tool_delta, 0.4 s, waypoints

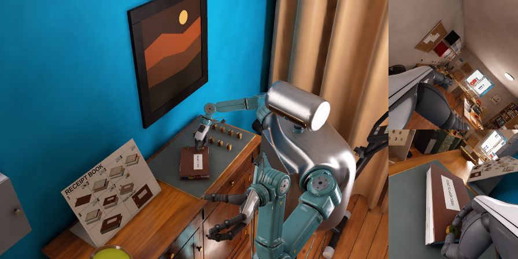R 0 1295 1598, 0 100 0, -62 0 -78, 7, tips 17 31 107, 18 61 107, 6 43 65. L 17 728 636, -99 0 -11, -11 0 99, 96, tips 15 12 123, 21 -106 124, 4 -106 125. Base. Camera 1339, -2 59 81, 100 3 0

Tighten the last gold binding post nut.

R502499501500500594493t501506497i501493497m500501498 L500499500 B500500500
